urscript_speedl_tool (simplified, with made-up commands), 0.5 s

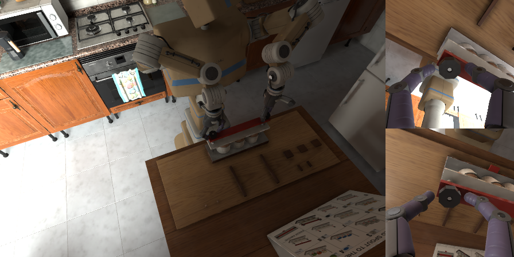R 32 769 503, 0 100 0, 81 0 59, 46, tips 0 -32 146, 0 31 146. L 271 767 592, 0 100 0, -60 0 -80, 46, tips 0 32 146, 0 -31 146. Base. Camera 963, -6 82 57, 100 7 0

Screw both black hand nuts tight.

right: speedl(in_tool([-0.001, -0.001, -0.001, 0.00, 0.00, -1.96]), a=5)
right: rq_move(161)
right: set_thumb([0.000, 0.000, 0.000])
right: set_index([0.000, 0.000, 0.000])
left: speedl(in_tool([-0.002, -0.001, 0.000, 0.00, -0.01, -1.94]), a=5)
left: rq_move(161)
left: set_thumb([0.000, 0.000, 0.000])
left: set_index([0.000, 0.000, 0.000])
set_base([0.000, 0.000, 0.000])
